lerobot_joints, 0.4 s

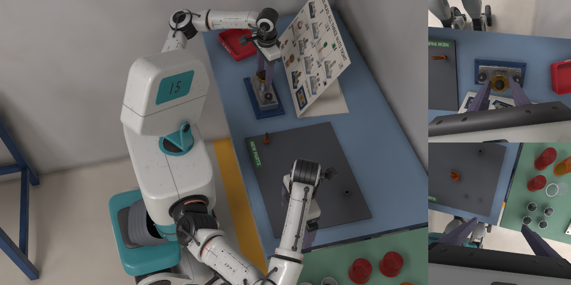R joints 137 66 -98 116 124 -112 56, 320 -300 173, 0 0 -100, 0 -100 0, 128. L joints 116 53 -98 90 -74 103 -136, 474 312 105, 0 0 -100, -11 99 0, 50. Torso joints 206. Base. Camera -43 -844 1425, 15 57 -81, 95 -32 -4
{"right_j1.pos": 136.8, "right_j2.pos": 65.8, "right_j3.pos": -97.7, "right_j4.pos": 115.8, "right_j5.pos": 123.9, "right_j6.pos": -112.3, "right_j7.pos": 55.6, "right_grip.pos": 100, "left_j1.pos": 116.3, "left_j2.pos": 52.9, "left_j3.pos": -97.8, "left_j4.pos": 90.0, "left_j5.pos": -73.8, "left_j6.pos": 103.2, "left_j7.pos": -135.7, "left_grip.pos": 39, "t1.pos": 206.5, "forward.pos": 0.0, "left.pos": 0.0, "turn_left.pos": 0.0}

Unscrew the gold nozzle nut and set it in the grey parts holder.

{"right_j1.pos": 136.9, "right_j2.pos": 65.7, "right_j3.pos": -97.7, "right_j4.pos": 115.6, "right_j5.pos": 124.0, "right_j6.pos": -112.4, "right_j7.pos": 55.6, "right_grip.pos": 100, "left_j1.pos": 118.4, "left_j2.pos": 52.7, "left_j3.pos": -100.6, "left_j4.pos": 90.0, "left_j5.pos": -72.6, "left_j6.pos": 102.1, "left_j7.pos": -100.7, "left_grip.pos": 31, "t1.pos": 205.4, "forward.pos": -0.1, "left.pos": 0.0, "turn_left.pos": 0.0}
